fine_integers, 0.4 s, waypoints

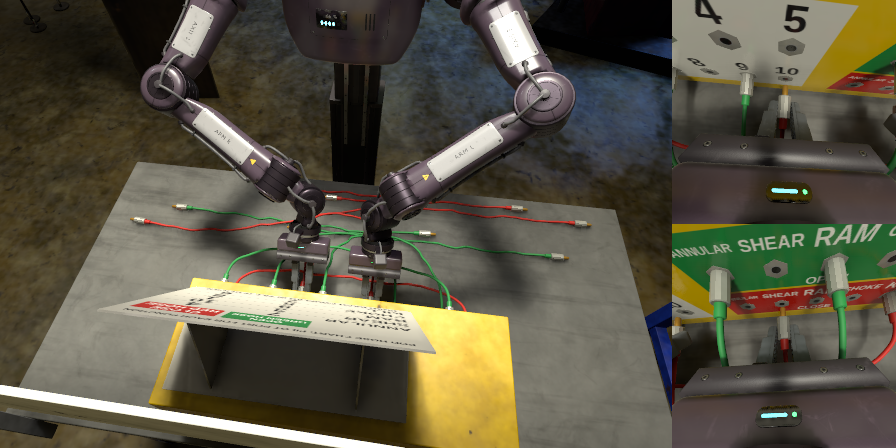R 561 -46 85, 64 1 -77, 1 -100 0, 16. L 565 112 78, 56 0 -83, 1 -100 0, 16. Base. Camera 936 102 956, -54 -9 -84, -15 99 -1
56140,-4637,8512,-29489,-185,-10726,1630,56528,11197,7843,-30015,-215,-9247,1644,0,0,0

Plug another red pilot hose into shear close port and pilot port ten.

56313,-4605,6686,-29467,-175,-10740,4,56632,11226,6590,-30008,-220,-9275,45,-3,1,0
